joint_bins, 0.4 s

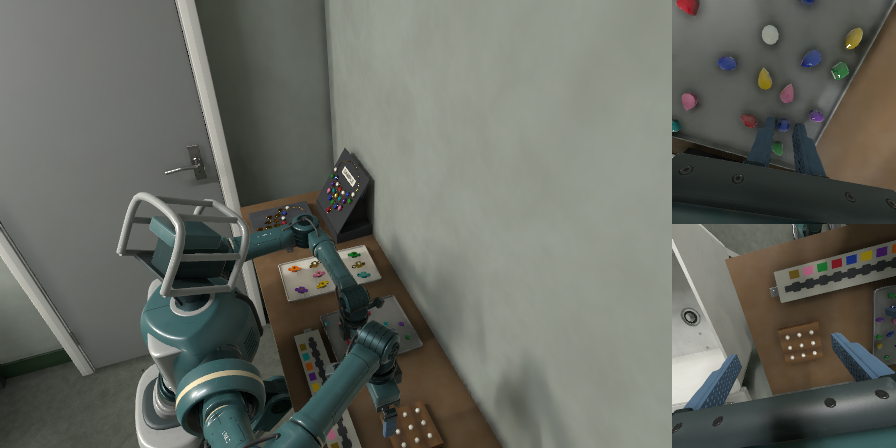R joints -10 124 30 112 -53 92 -146, 353 -326 237, 0 0 -100, 0 100 0, 110. L joints 90 9 -92 94 -91 88 92, 409 -37 25, 0 0 -100, 14 -99 0, 23. Torso joints 250. Base. Camera 157 -792 1124, 21 75 -63, 95 -31 -5

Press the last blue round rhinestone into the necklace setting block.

128 128 128 128 128 128 128 255 127 128 127 128 127 127 128 53 128 128 128 128
